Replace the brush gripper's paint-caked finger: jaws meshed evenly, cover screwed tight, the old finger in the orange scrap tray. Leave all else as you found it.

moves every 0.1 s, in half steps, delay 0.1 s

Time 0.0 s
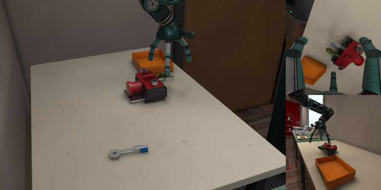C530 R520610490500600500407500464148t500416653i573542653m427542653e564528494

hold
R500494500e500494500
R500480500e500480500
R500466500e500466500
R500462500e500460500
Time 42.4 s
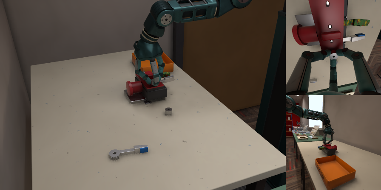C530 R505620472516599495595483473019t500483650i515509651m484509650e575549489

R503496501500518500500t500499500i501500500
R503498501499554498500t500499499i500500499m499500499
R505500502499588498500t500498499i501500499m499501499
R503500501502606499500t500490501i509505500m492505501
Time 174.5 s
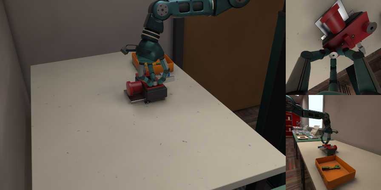C530 R506619472511598514561482577024t500480651i517510652m483510652e574549491

R502500499501390502500t500489501i509505500m491505501
R500500500500390500500t500487502i511506500m491505501
R501500502499390498500t500492502m493504501
R501498502499390498500t500498501i504502501
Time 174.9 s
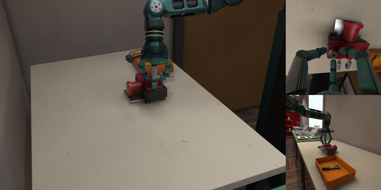C530 R506619472497598518486482597045t500468652i527515652m475514652e569547491

R501498502500390500500m498501500
R500500500500390500500
R501500502500390500500
R501500502500390500500
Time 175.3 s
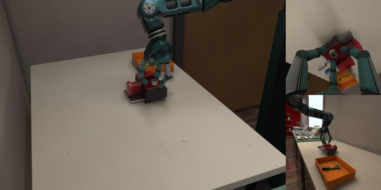C530 R506619472485598510420482557046t500469653i528516653m473515652e563543490

R501498502500390500500
R500500500501390497500
R498500501502390499500i499500500
R498500501500390500500
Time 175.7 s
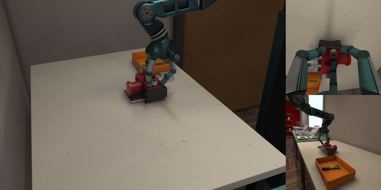C530 R506619473483598497403482481046t500469653i528516653m473515652e560541487

R500500500500390500500
R500498500502390499500
R501500502502390499500
R498500501500390500500
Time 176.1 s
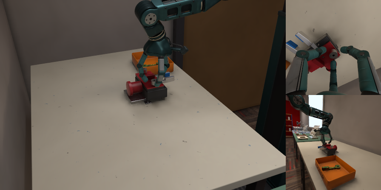C530 R506619473491598485447482417046t500469653i527516653m473515652e563542485

R498500501500390500500
R498500501501390502500
R499500498501390502500
R499500498500390500500
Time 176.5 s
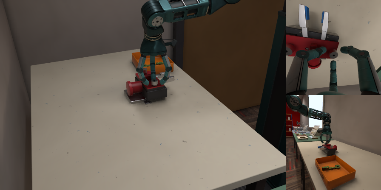C530 R505619472504598483523482404046t500469653i527516653m473515652e569546486

R499500498500390500500
R498500501501390502500
R500500500501390502500
R499502498500390500500
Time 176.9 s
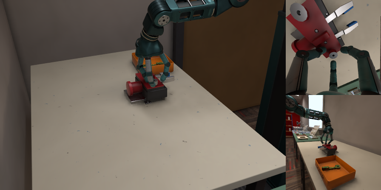C530 R505619472515598492585482451046t500469653i527516653m473515652e574549488

R499504498500398500500
R500502500499436503500
R501500502499476503500
hold
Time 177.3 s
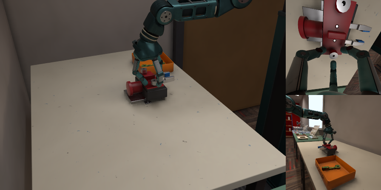C530 R505619472517599500599483497046t500469653i527516653m473515652e576550490

hold
Rt500503500i497498500m502499500
R500502500499502498500t500509500i492496500m507496500
R500502500499506498500t500512500i489494500m510494500
R500500500500518500500t500508500i493496500m507496500
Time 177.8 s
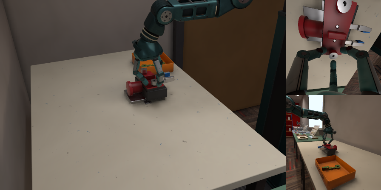C530 R505619472517598499598483497036t500474653i523513653m477514652e575550490

R503500501500552500500t500512495i484491492m515491493
R503500501500588500500t500502500i498499500m501499500
R501500502502606499500t500507497i492496496m507496497
R501498502502610499500t500520490i477487486m522487487
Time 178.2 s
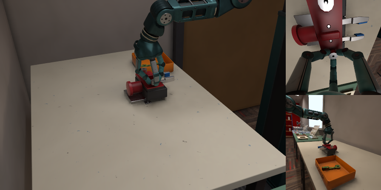C530 R505619472514598490582482445022t500481652i516509652m483510652e574549488

R503500501500612500500t500532479i463479468m537479469
R503500501500612500500t500533478i462478466m538478467
R503498501500610500500t500530481i465480470m535479470
R502498499500610500500t500528482i466480471m534480471
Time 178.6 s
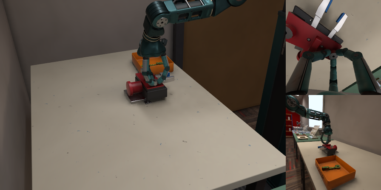C530 R506620473504598483526482405018t500483651i514508651m485509651e569546486

R502498499499610498500t500528483i466481472m534480472
R502498499499610498500t500527483i467481473m533481473
R502498499499610498500
R502498499500610500500
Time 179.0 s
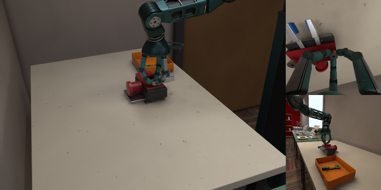C530 R506620472491598485449482416018t500483651i514508651m485509651e563542485

R501498497500610500500
R501498497500610500500
R499498498498610501500
R499498498498610501500i466481472m534480472
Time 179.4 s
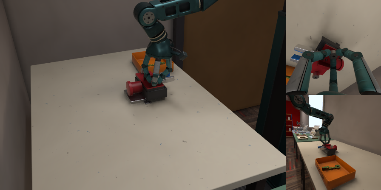C530 R506620472483598497404482479018t500483651i514508651m485509651e560541487

R499498498498612501500
R499498498500610500500
R498498501500610500500
R498498501498610501500
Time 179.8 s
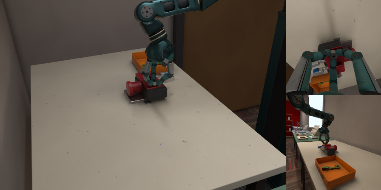C530 R506620472486598510418482555018t500483651i514508651m485509651e562543489

R498498501498610501500
R498498501501612502500
R498498501501612502500
R499498503501610502500
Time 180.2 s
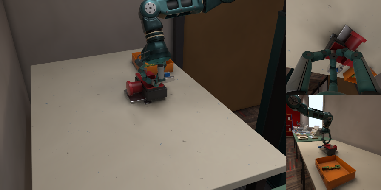C530 R505620472498598518484482597018t500483651i514508651m485509651e568546491

R499498503501610502500
R501498502501610502500
R501498502501610502500
R501498502501602502500
